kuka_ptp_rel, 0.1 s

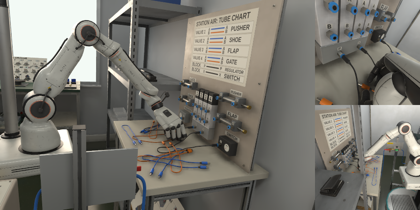R joints -2 25 110 -73 45 120, 691 -85 858, 28 7 -96, 25 -97 1, 10, tips 25 44 154, 25 89 157, 9 62 105, -14 57 94, -30 56 85. Torso joints 468. Base. Camera 74 -988 1311, 46 85 -24, 88 -46 8

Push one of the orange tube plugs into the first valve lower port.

GRIP(8.1)
SET_thumb({thumb_x 0.3, thumb_y 2.0, thumb_z -0.2})
SET_index({index_x 0.7, index_y -2.4, index_z -0.1})
